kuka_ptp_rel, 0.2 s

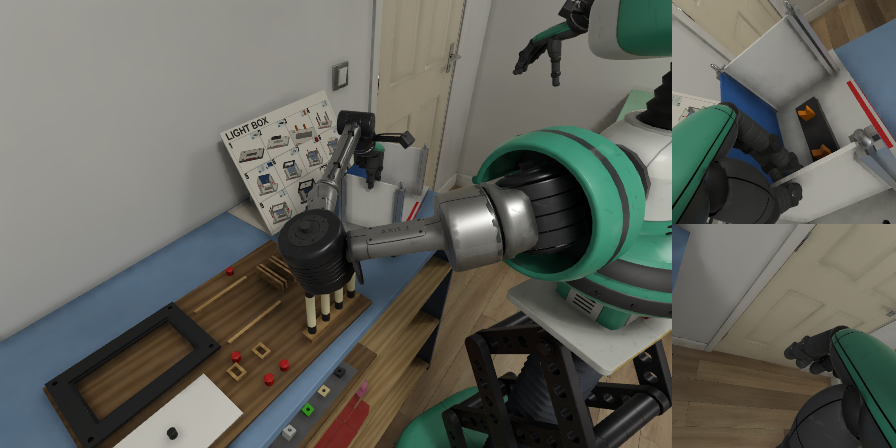R joints -1 116 23 116 100 -64 37, 446 -305 1252, 0 0 -100, 100 0 0, 96, tips 15 -12 123, 21 106 124, 4 106 125, -13 107 122, -28 104 102. L joints 57 61 -53 113 78 -63 -3, 475 167 1054, 3 0 -100, -67 75 -2, 0, tips 15 -38 124, 24 -52 126, 6 -54 125, -10 -43 56, -22 -41 51. Torso joints 346. Base. Camera -214 637 1554, 70 -38 -60, -48 -88 -1

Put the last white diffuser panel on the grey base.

L: PTP_REL {A1 -0.46, A2 -0.08, A3 -0.26, A4 -0.22, A5 -0.38, A6 0.57, A7 -0.19}
